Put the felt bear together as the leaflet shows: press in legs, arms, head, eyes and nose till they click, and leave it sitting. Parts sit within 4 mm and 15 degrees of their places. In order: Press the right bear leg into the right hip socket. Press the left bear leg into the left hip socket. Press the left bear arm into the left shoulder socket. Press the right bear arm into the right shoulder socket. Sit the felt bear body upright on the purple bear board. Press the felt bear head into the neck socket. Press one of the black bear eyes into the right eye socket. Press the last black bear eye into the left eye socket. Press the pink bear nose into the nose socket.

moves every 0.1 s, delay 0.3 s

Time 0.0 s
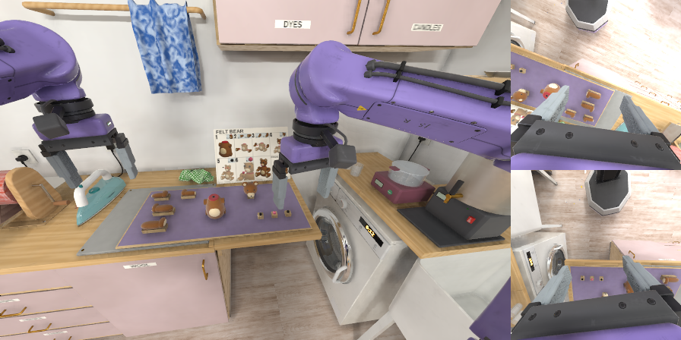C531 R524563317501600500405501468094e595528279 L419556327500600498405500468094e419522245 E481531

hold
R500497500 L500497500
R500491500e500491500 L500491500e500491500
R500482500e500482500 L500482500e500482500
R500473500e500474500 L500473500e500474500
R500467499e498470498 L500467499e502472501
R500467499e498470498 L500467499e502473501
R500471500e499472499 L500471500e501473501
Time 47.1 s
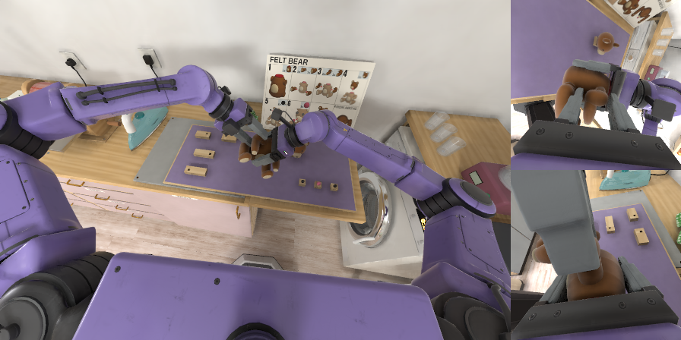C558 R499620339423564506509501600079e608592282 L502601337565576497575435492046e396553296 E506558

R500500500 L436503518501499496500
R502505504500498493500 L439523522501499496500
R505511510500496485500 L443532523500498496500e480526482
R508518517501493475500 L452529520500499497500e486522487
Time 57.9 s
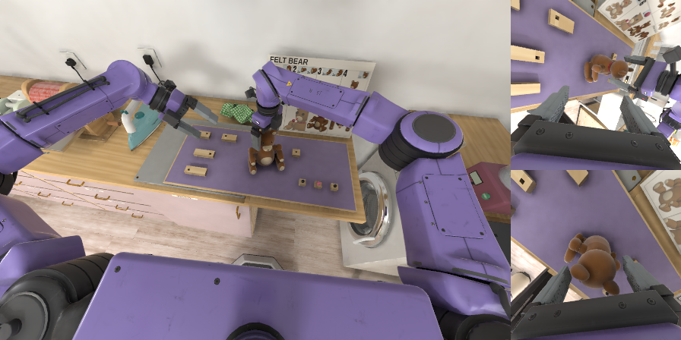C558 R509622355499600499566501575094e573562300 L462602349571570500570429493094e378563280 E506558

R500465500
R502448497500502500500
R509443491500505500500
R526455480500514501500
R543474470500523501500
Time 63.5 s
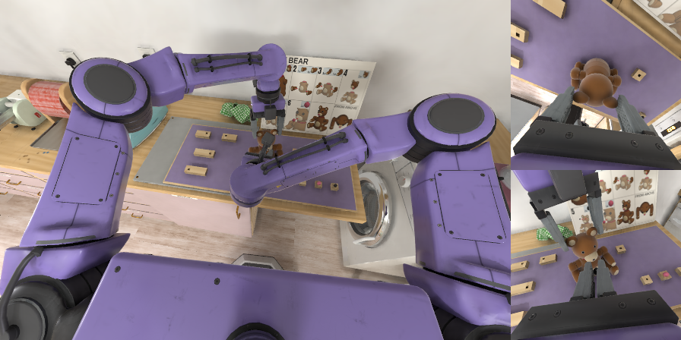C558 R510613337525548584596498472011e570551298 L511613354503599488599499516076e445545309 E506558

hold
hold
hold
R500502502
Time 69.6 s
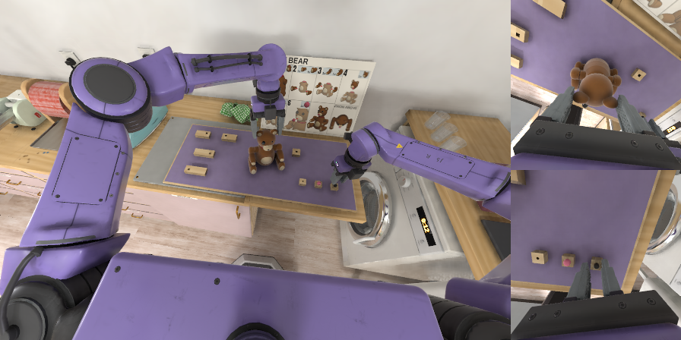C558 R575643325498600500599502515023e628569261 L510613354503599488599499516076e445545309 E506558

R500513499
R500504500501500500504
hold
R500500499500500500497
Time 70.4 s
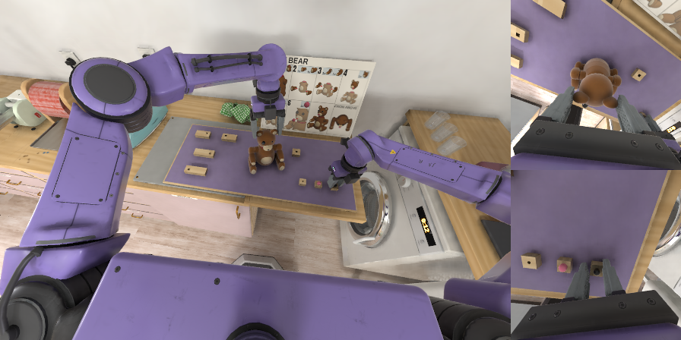C558 R575649324499600501599501516024e627571262 L510613354503599488599499516076e445545309 E506558

R500500500500500500476
hold
hold
hold
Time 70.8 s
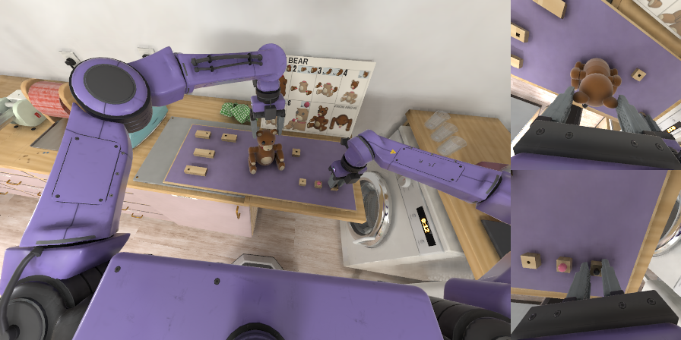C558 R575649324499600500599501516012e627571262 L510613354503599488599499516076e445545309 E506558

R499491500501500500500
R497475501e503496495
R487460504507497503500
R469453509515494507500
R450455514524490510500
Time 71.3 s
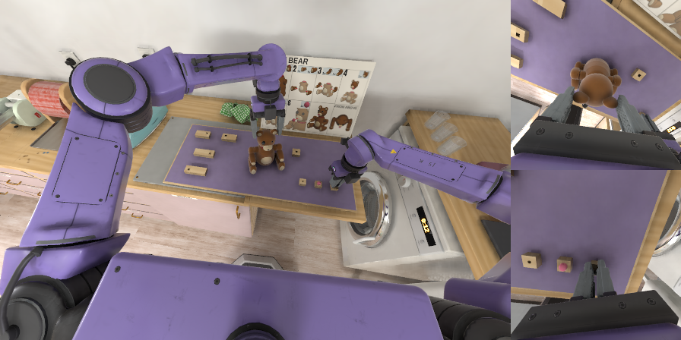C558 R575648324499600501599501516011e627571261 L510613354503599488599499516076e445545309 E506558

R437459518530488513500
R430462521535486515500
R428464522538485517500
R428464523541484519500
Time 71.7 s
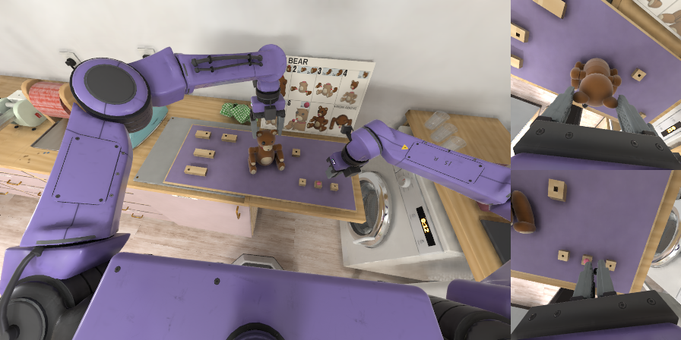C558 R567635327493599514598504522011e628569259 L510614354503599488599499516076e445545309 E506558

R429465522543483520500e498518504 Le500499500
R433467521542482520500e496525507
R437472520539483518500e492531513
R447481520531486514500
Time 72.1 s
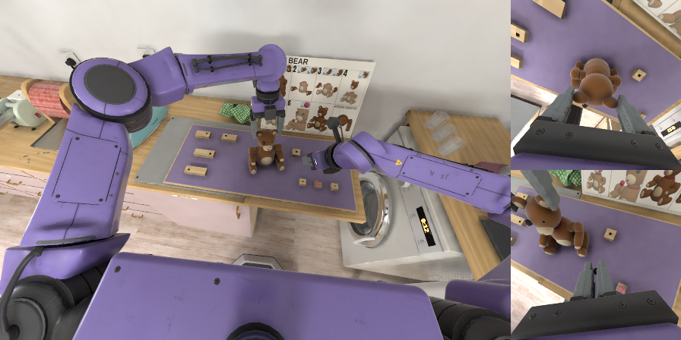C558 R541621336468578554590507542011e628570260 L510614354503599488599499516076e445545309 E506558

R460492520521491510500
R475500516
R488503510
R496502504
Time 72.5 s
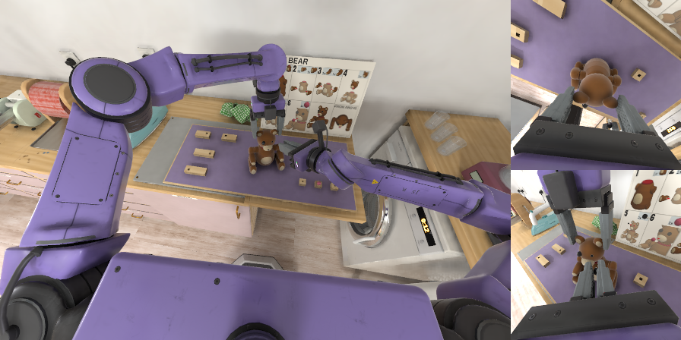C558 R522612342447547571581503559011e626578264 L510614354503599488599499516076e445545309 E506558

hold
hold
R501502502
R502504504
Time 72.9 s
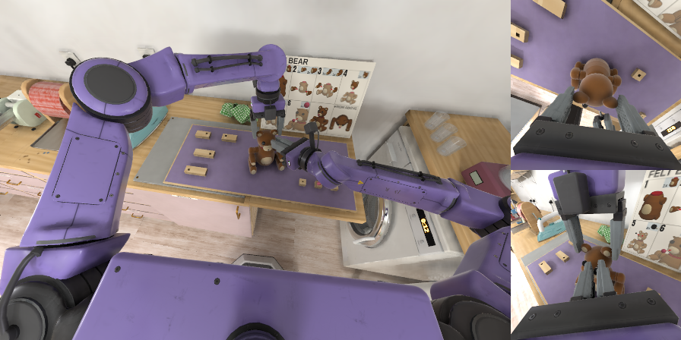C558 R516612346442537573578501562011e623583268 L510614353503599488599499516076e445545309 E506558

R501504505
R499503505
hold
hold
hold
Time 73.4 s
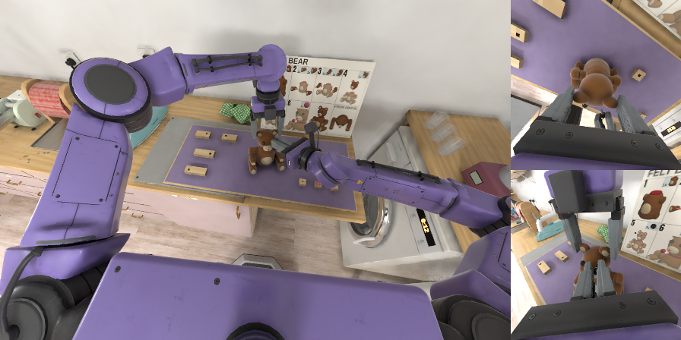C558 R516613347442537573579501562011e622583268 L510614354503599488599499516076e445545309 E506558

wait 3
R499500500
R498501501
R498502503
R497502504
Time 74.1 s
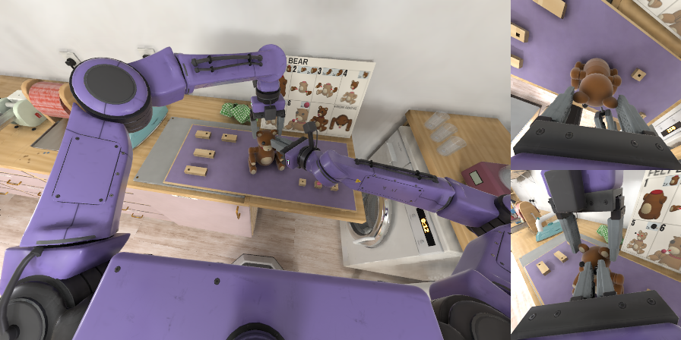C558 R516613348442537573579501562011e622584269 L510614354503599488599499516076e445545309 E506558

R497502504
R497503504
R497503504
R497503504
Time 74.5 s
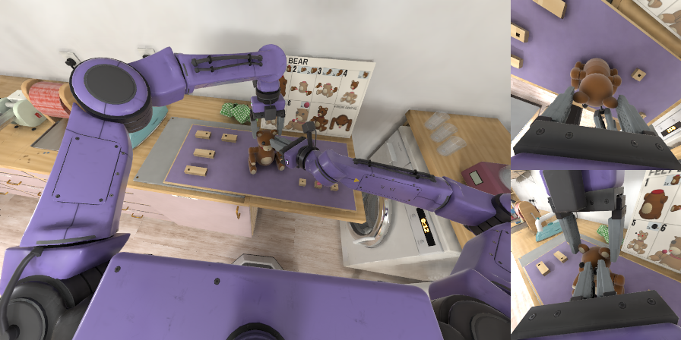C558 R515614349442537573579501562011e621584270 L510614354503599488599499516076e445545309 E506558

R497502504
hold
hold
R500501501
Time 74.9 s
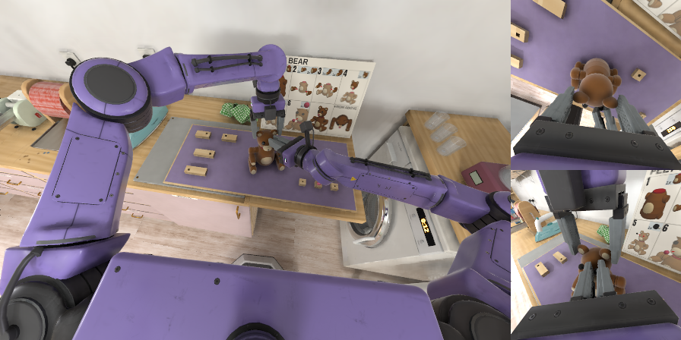C558 R514614350442537573578501562011e620585271 L510614354503599488599499516076e445545309 E506558

R501499499
R501499498
hold
R501499498
hold
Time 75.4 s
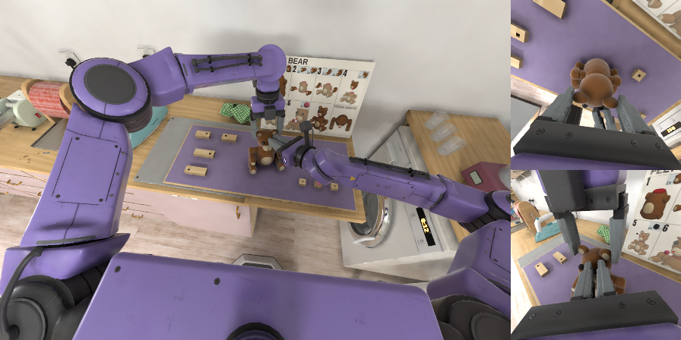C558 R514615350442537573579501562011e620585271 L510614354503599489599499516076e445545309 E506558

hold
R500500500
hold
hold
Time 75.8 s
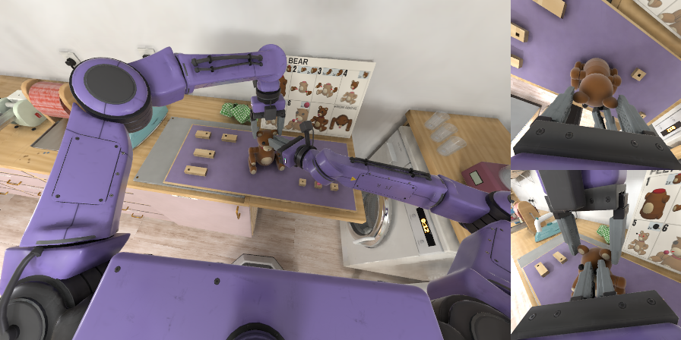C558 R514614350442537573579501562011e620584271 L511614353503599488599499516076e445545309 E506558

hold
hold
R500500499500500500515
R500500499500500500512
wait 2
R505497495
R514493484499500500500
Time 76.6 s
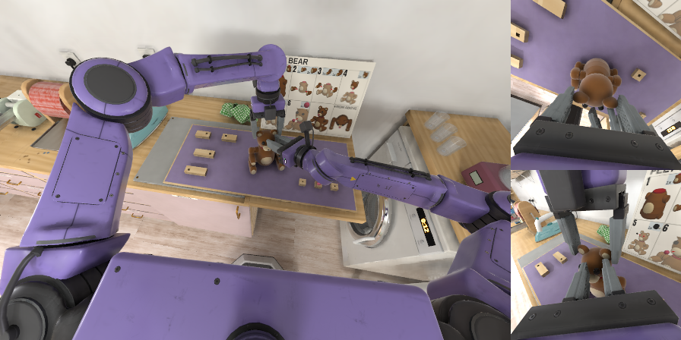C558 R514614350442537573579501562022e620584271 L510614354503599488599499516076e445545309 E506558

R526493475493503497500
R537499470482508492500
R544509472470512487500
R546518476462515483500
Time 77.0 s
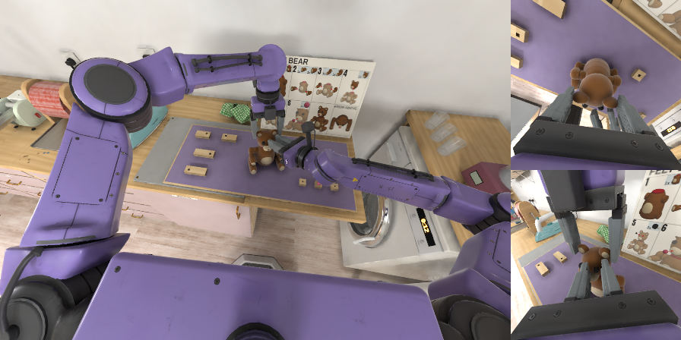C558 R516614348442537573579501562023e622584269 L510614353503599488599499516076e445545308 E506558

R548524478458516482500e497473504
R550527479456516481500
R554529478456516482500
R558530477456516482500
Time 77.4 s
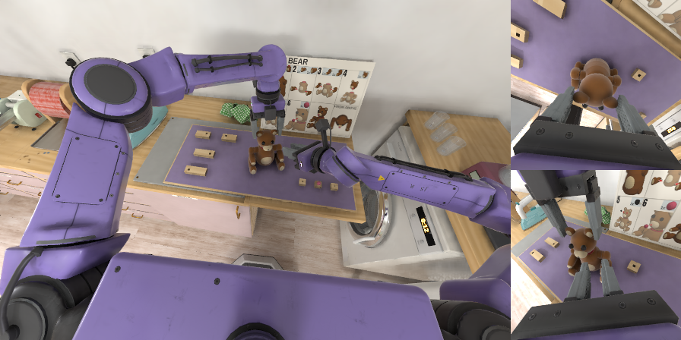C558 R527615340453557568584506553023e626573263 L510614354503599489599499516076e445545309 E506558

R555534479459515483500
R547539483466513485500
R534541489475509489500
R520538494486505493500
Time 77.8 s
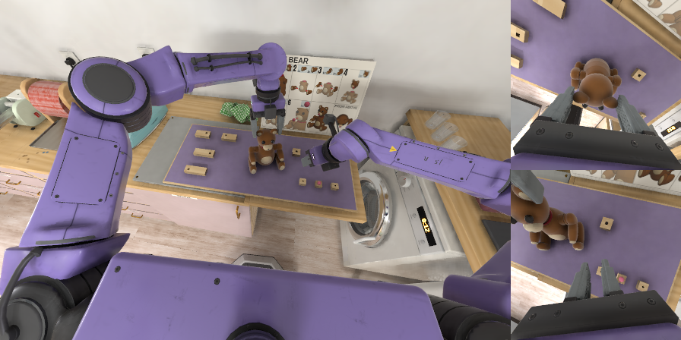C558 R547625332482593533595508530023e625566265 L510613354503599488599499516076e445545308 E506558

R509529497
R502517499498501499500
hold
hold
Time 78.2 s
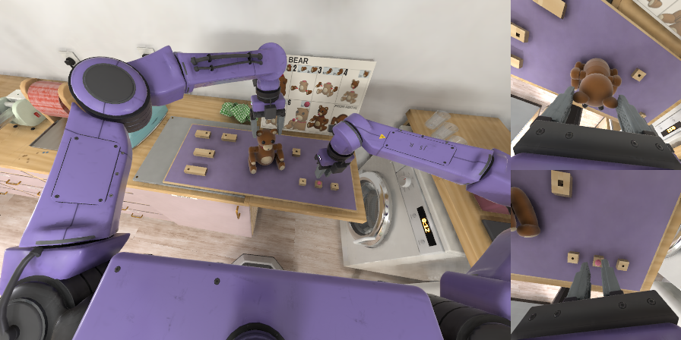C558 R560638327497600502599503517023e622566270 L510613353503599488599499516076e445545308 E506558

R500500500
hold
R500501499500500500503
R500509499
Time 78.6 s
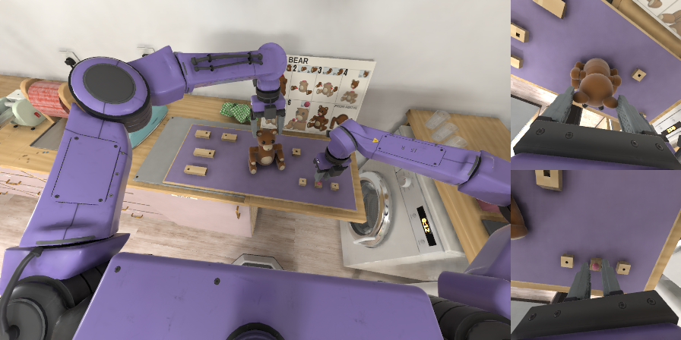C558 R561643327498600500599502516023e621568271 L510613354503599488599499516076e445545309 E506558

R499518498500500499500
R499518498
hold
hold
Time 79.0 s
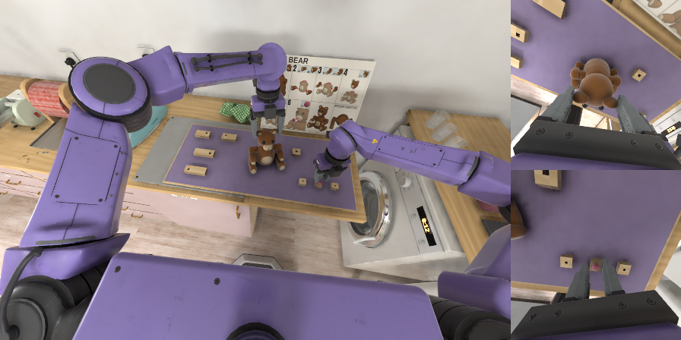C558 R561644327498600500599502516026e621568271 L510613354503599488599499516076e445545309 E506558

hold
hold
hold
R500500500500500500474
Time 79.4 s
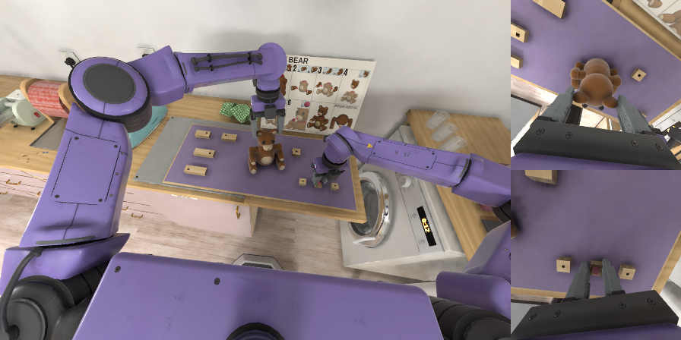C558 R561648327499600500599501516026e621570272 L510613354503599488599499516076e445545309 E506558

hold
hold
hold
hold
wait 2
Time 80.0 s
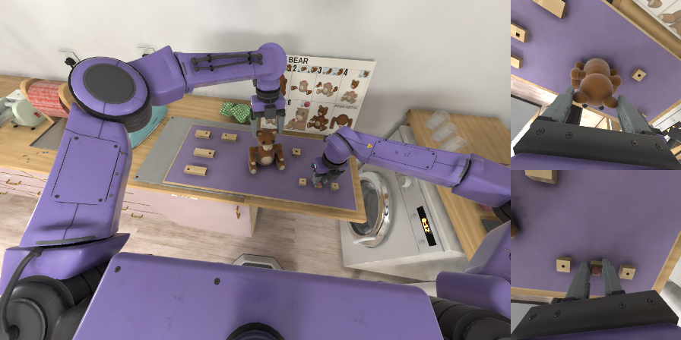C558 R561648327499600500599501516024e621570272 L510613354503599488599499516076e445545309 E506558

hold
R499492500501500500500
R497477501503500501500
R487464503511500502500
R469460504525500504500e508495488
R451464506539500505500e506501492
